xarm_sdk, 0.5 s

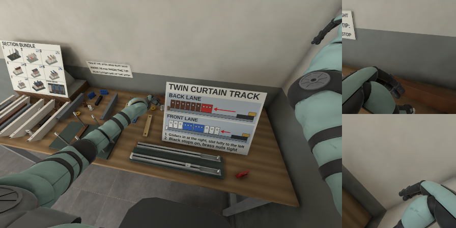R 620 -364 441, 0 0 -100, 100 0 0, 81, tips 13 -10 103, 18 89 104, 3 89 105. L 662 208 62, 44 -60 -67, -81 -59 0, 22, tips 13 -22 104, 17 -56 105, 3 -57 105. Base. Head 12 46. Camera 95 16 624, 65 14 -75, 20 -98 -1
right.set_servo_cartesian([619.7, -364.0, 441.5, 180.0, -0.1, 90.0])
right.set_gripper_position(850)
right.move_thumb(12.6, -10.3, 103.3)
right.move_index(17.8, 89.0, 104.3)
right.move_middle(3.4, 89.5, 105.3)
left.set_servo_cartesian([661.8, 207.9, 62.2, -180.0, -48.1, -53.6])
left.set_gripper_position(227)
left.move_thumb(12.8, -22.3, 104.1)
left.move_index(17.4, -56.4, 105.0)
left.move_middle(3.5, -56.6, 105.0)
base.move(0.0, 0.0, 0.0)
head.move(11.5, 45.9)

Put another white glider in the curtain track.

right.set_servo_cartesian([619.9, -363.9, 441.4, 180.0, 0.0, 90.0])
left.set_servo_cartesian([661.3, 202.5, 53.7, -180.1, -48.1, -53.3])
left.set_gripper_position(228)
left.move_thumb(12.9, -22.2, 104.1)
left.move_index(17.4, -55.7, 105.2)
left.move_middle(3.5, -55.8, 105.0)
head.move(11.7, 45.8)
